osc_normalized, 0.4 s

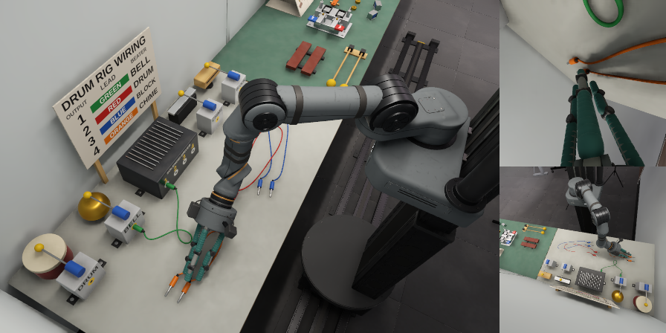R 444 541 42, -4 81 -59, 3 -59 -81, 30. Base. Camera 220 772 980, 22 -53 -82, -89 -46 7

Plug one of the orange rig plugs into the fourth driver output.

[-0.002, 0.095, -0.115, -0.001, 0.006, 0.009, 0.60, 0.000, 0.000, 0.000]
